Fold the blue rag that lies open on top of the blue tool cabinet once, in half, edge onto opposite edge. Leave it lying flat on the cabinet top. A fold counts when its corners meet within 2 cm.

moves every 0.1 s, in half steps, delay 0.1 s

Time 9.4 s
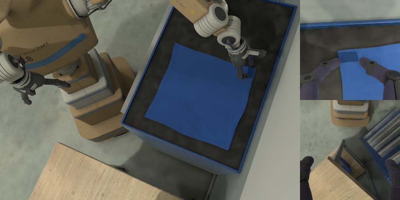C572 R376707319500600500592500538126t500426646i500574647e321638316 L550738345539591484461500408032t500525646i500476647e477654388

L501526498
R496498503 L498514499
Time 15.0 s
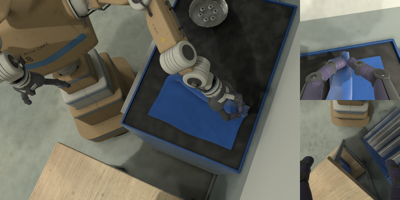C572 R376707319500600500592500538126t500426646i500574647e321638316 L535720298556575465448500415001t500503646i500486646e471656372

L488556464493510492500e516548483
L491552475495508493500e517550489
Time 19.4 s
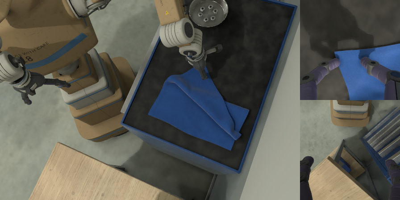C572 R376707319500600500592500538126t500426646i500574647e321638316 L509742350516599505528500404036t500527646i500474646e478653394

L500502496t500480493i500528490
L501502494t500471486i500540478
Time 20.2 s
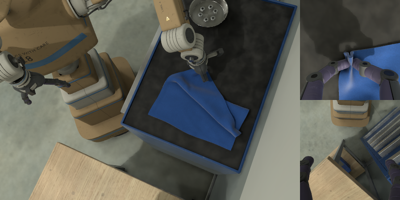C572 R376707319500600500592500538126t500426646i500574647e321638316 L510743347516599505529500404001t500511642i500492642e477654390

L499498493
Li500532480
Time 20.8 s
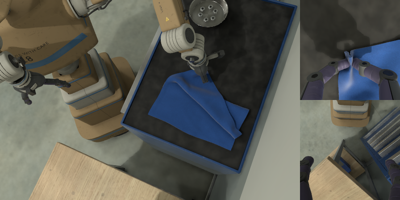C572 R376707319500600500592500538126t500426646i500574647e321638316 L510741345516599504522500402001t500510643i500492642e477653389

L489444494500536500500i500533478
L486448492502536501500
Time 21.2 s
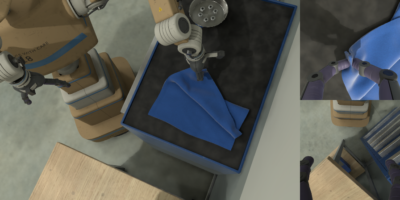C572 R376707319500600500592500538126t500426646i500574647e321638316 L508730343516599500494501400001t500510643i500493642e473647391

L480458482499536502500
L476462480501536503500
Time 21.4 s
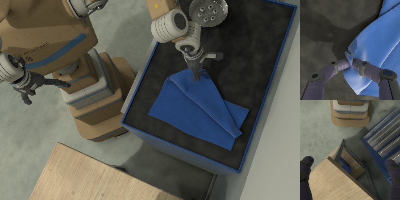C572 R376707319500600500592500538126t500426646i500574647e321638316 L506725341516599497481500402001t500510643i500493642e471644392

L474466477502538501500e487490486
L470472475500536500500e493498487
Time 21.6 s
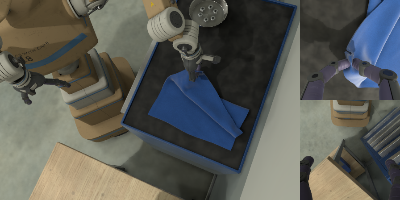C572 R376707319500600500592500538126t500426646i500574647e321638316 L504722339515599496467501405001t500510643i500493642e469642391

L468476471499536502500t500475486e496500486
L466480470499536502500e492496482
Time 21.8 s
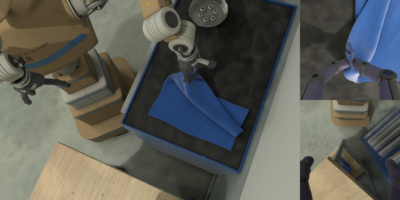C572 R376707319500600500592500538126t500426646i500574647e321638316 L501719335514599494455501411001t500511643i500493642e468642391

L467484469500538500500e489496478
L465488468502538501500e493500476
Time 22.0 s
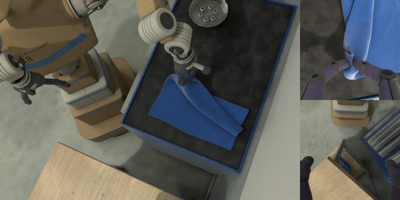C572 R376707319500600500592500538126t500426646i500574647e321638316 L497717332512599492442500418001t500510644i500493642e467641389

L466490470501534503500i500533478e498504478
L477494483499520502500e500506487
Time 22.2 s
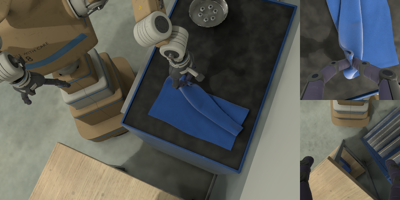C572 R376707319500600500592500538126t500426646i500574647e321638316 L494716328511599491432501427001t500510644i500493642e466641387

L491496495
hold
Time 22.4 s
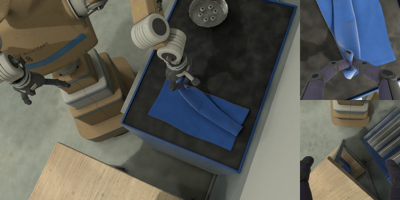C572 R376707319500600500592500538126t500426646i500574647e322638316 L492716326510599490428500431001t500510644i500493642e466641386

hold
hold
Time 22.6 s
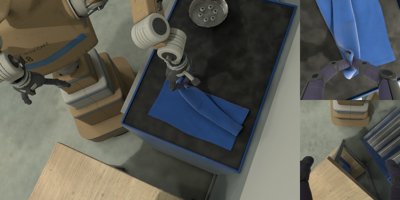C572 R376707319500600500592500538126t500426646i500574647e322638316 L493716326510599490428500431001t500510644i500493642e466641386

L475502484498516499500
L456506467496532498500e507512488
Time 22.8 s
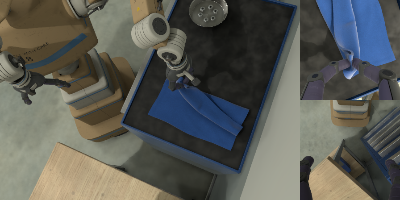C572 R376707319500600500592500538126t500426646i500574647e321638316 L492716326509599490427500432001t500510644i500493642e466641386

L450512462495536497500e510516485
L452518463494536499500e512518486
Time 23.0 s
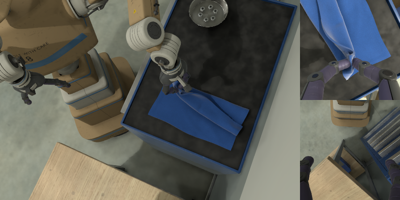C572 R376707319500600500592500538126t500426646i500574647e321638316 L487717321509599487418500443001t500510644i500493642e466642385

L456522467494536499500e515522485
L462528470494536499500
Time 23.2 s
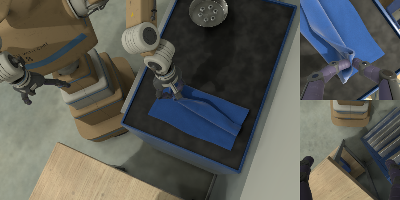C572 R376707319500600500592500538126t500426646i500574647e322638316 L482720317507598484411499454001t500511644i500493642e467643384

L467534473494536499500t500474485
L469540477492536498500
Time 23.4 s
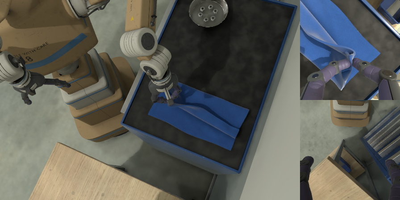C572 R376707319500600500592500538126t500426646i500574647e322638316 L478724314506598481406499467000t500511644i500494642e469646382

L475544484492536498500
L479546489494536499500
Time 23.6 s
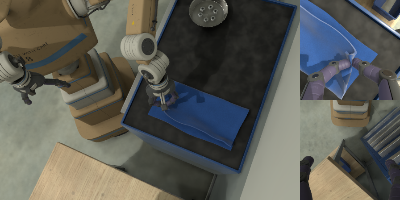C572 R376707319500600500592500538126t500426646i500574647e322638316 L475729311504597478402499480000t500510644i500494642e470647381

L484544491494530499500
L488538493496524500500t500475485i500532479
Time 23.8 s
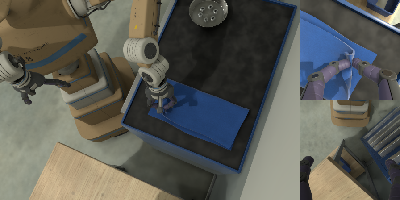C572 R376707319500600500592500538126t500426646i500574647e322638316 L474734310501597476400500493000t500510644i500494642e471650381

L492518498498514499500t500484491i500521488
L494502503498506499500t500504499i500497500
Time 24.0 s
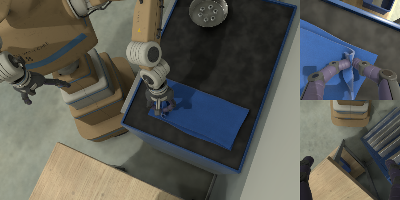C572 R376707319500600500592500538126t500426646i500574647e322638316 L473738309500597475400500500000t500511644i500494642e473652380

L494492503t500518502i500478504
L494492503t500520502i500474504
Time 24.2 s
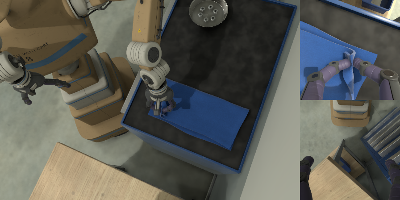C572 R376707319500600500592500538126t500426646i500574647e321638316 L472738309499597474400500502005t500514644i500492642e473652380

L494492503t500516502
Lt500506500i500491501
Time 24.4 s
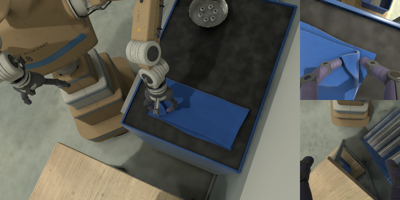C572 R376707319500600500592500538126t500426646i500574647e321638316 L472738309499597474400500502038t500529646i500474646e473652381

Lt500501500i500498500
Lt500499500
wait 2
L501466503498500499500
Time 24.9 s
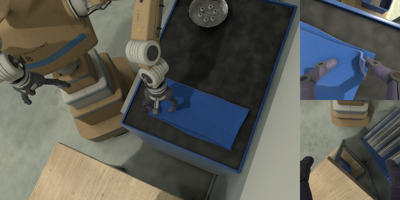C572 R376707319500600500592500538126t500426646i500574647e322638316 L472737310499597474400500502045t500531646i500469646e473652381

L508436507496500500500e498484521
L519422510491502500500e502486535
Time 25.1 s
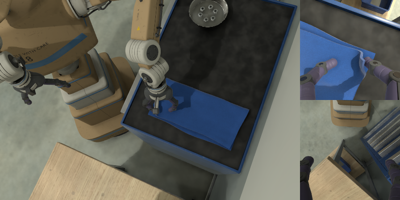C572 R376707319500600500592500538126t500426646i500574647e322638316 L472735309500596473400500502045t500531646i500469646e473651382

L533420511488504501500
L546420511486504501500
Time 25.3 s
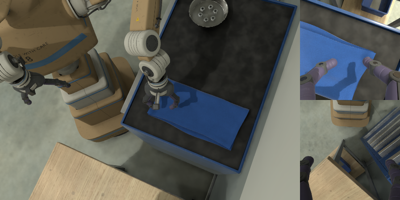C572 R376707319500600500592500538126t500426646i500574647e322638316 L474727310499595470400500502045t500531646i500469646e473649386

L553422511486502501500
L561424513487502500500
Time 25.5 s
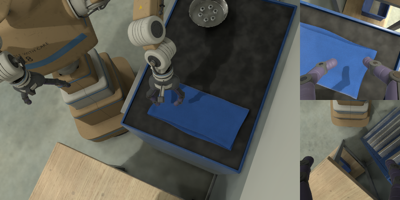C572 R376707319500600500592500538126t500426646i500574647e322638316 L479718311498594465400499504045t500531646i500469646e473648391

L560428514487504500500
L559432513487504500500
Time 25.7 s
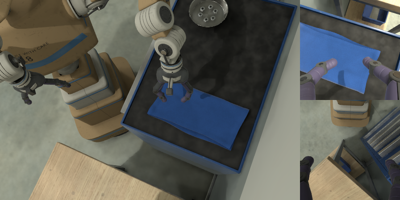C572 R376707319500600500592500538126t500426646i500574647e321638316 L486710312497592460400499505045t500531646i500469646e473646395

L552442512489502499500e488484505
L529464509e488486501
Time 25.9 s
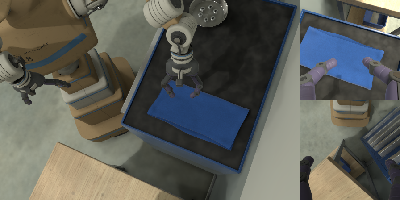C572 R376707319500600500592500538126t500426646i500574647e321638316 L493703314496589456400499507045t500531646i500469646e472645397

Le495494497
L497496501
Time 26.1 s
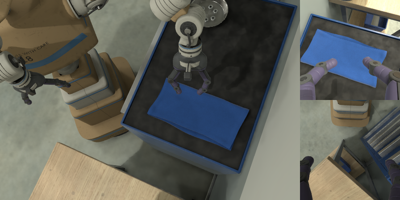C572 R376707319500600500592500538126t500426646i500574647e321638316 L497699315496588453400499507045t500531646i500469646e471643398

hold
L497498501498500499500
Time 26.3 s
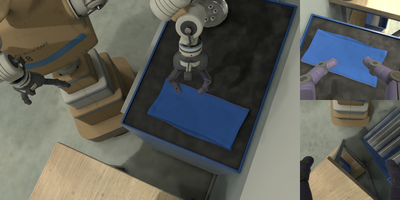C572 R376707319500600500592500538126t500426646i500574647e321638316 L497699315496588454400500507045t500531646i500469646e471643398

hold
L496496503
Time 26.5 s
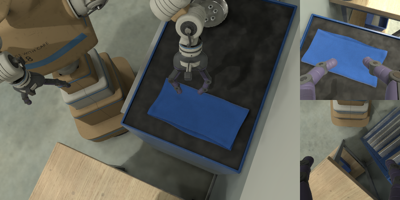C572 R376707319500600500592500538126t500426646i500574647e321638316 L497699315497588453400500507045t500531646i500469646e471643398

hold
hold
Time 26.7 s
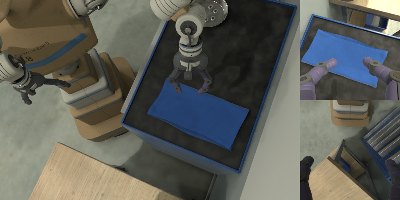C572 R376707319500600500592500538126t500426646i500574647e321638316 L497699315497588453400500507045t500531646i500469646e471643398

hold
hold
